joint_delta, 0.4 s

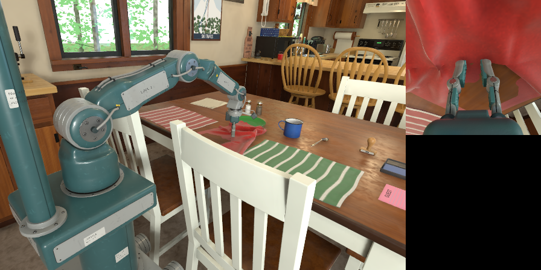R joints 93 65 54 0 61 52, -20 -675 787, 0 0 -100, -57 82 0, 19. Base. Camera -585 248 1232, 58 -71 -39, -77 -64 3

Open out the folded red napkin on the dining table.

R497518489501491503500 B500500500
